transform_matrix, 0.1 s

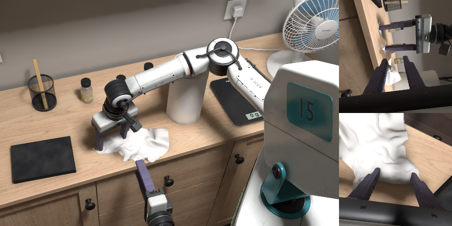R 578 -203 855, 13 -8 -99, 51 86 0, 76. L 438 -118 900, 67 -74 -7, 4 -6 100, 39. Camera 176 516 1962, 19 -62 -76, -92 -39 9
right matrix: -0.851 0.507 0.134 0.578 0.502 0.862 -0.076 -0.203 -0.154 0.002 -0.988 0.855; gripper: 0.076
left matrix: 0.745 0.042 0.666 0.438 0.667 -0.063 -0.742 -0.118 0.011 0.997 -0.075 0.900; gripper: 0.039

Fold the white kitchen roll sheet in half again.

right matrix: -0.851 0.508 0.134 0.578 0.502 0.862 -0.074 -0.203 -0.153 0.004 -0.988 0.854
left matrix: 0.796 0.128 0.592 0.444 0.606 -0.181 -0.775 -0.122 0.009 0.975 -0.222 0.894
